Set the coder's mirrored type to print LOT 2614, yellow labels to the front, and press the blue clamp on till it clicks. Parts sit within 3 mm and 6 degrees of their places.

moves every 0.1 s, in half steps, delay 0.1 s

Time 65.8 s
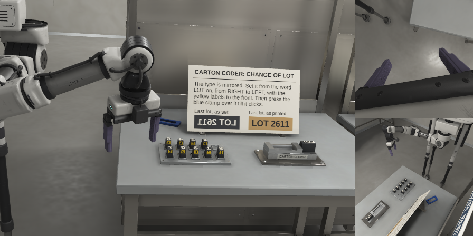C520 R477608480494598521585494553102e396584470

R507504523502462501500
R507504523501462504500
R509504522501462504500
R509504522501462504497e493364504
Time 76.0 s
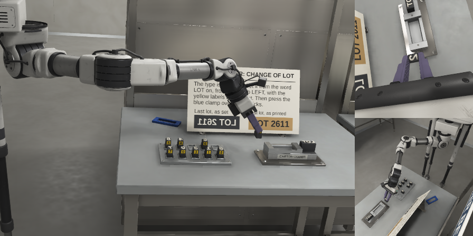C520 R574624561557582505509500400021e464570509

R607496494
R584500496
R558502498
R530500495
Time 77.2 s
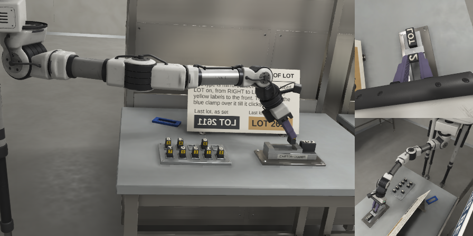C520 R599628560558581506510500400021e476578537

R502524501
R502520501
R502516499
R500510500
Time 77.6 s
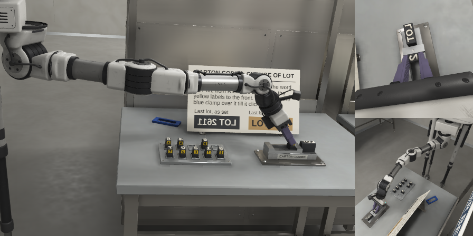C520 R599634560558581505510500400021e477581538

R500506500
hold
hold
R500506500501500502510
R500506500501500502509
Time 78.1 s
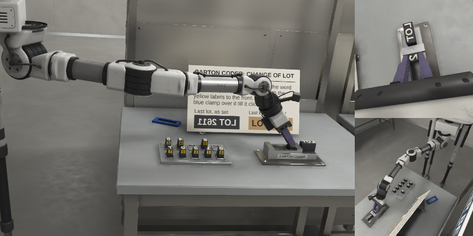C520 R599634560558581506510500400021e477582538

hold
hold
hold
hold
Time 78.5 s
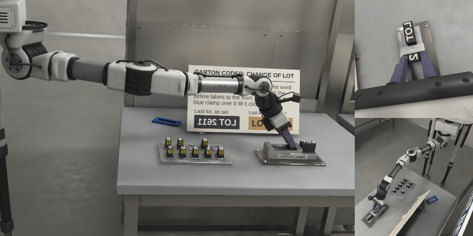C520 R599635560558582506510500400030e477582538

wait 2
R494480502500500500503e495480485
R484460501500500500504
R458456500
R430470504
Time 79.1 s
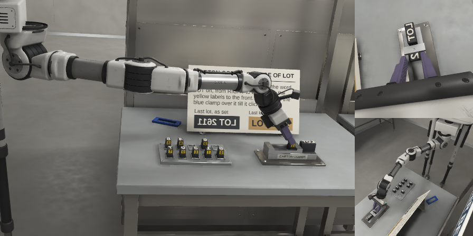C520 R598631561558581506510500400034e476579535

R409486504
R397496505500500500500
R391500505e447472411
R390502507e446468424
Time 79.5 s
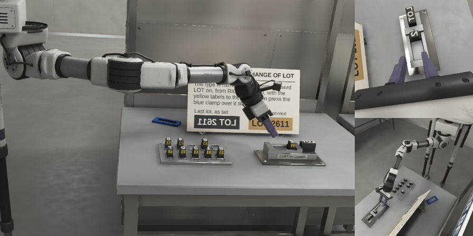C520 R581627561558581505509500400034e467573515

R390500507
R390504507
R391500505
R391500505
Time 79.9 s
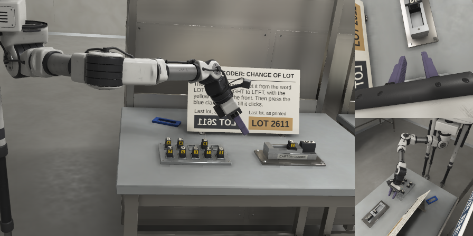C520 R558627563558581505509500400034e456567500

R393502506500502500500e453480460
R396506508
R421518507
R455530503
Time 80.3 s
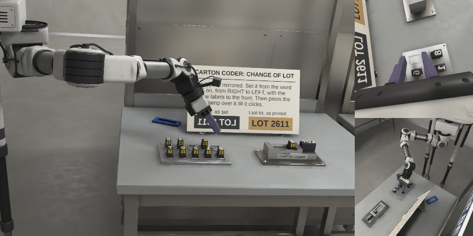C520 R533628564559581505508500400034e444564489

R484528501
hold
hold
hold
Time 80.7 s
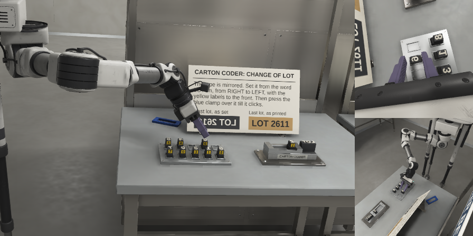C520 R529632564558581505508500400034e444566489

R500516500
R500530500
R500536500
R500530500
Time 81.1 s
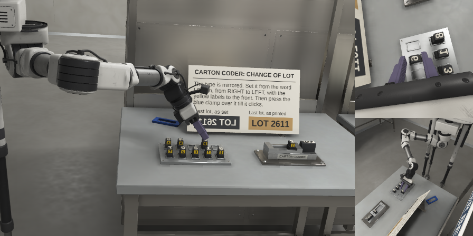C520 R529635564558581505508500400034e444568489

R500518500
hold
hold
R500500500498500501478
